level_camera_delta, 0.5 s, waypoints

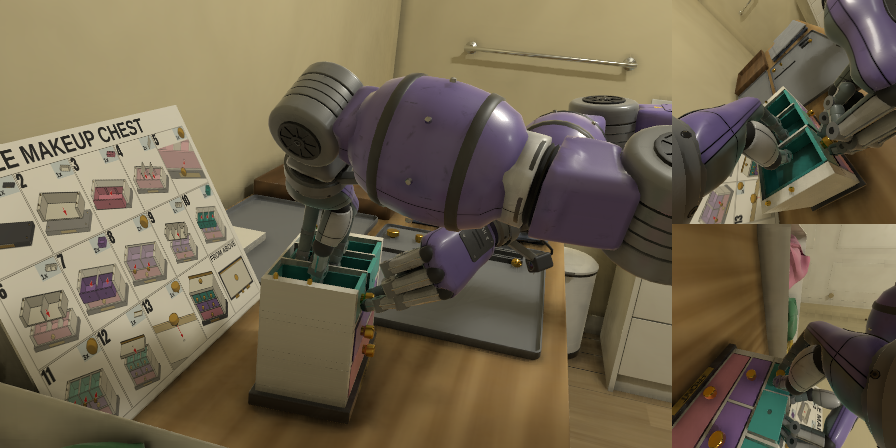R 67 293 641, -82 55 18, -22 -1 -98, 3, tips 15 33 124, 16 57 126, 7 45 62, -10 43 56. L 8 291 683, -12 99 3, -22 0 -98, 4, tips 13 -36 124, 22 -55 125, 4 -56 125, -12 -56 121. Base. Camera 426, 3 32 95, 100 -9 0

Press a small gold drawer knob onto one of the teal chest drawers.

R498501500500500500501t500498500i500501500m500500501r500500500 L497499500500500500502t501501500i500499500m500499500r500499500 B500500500
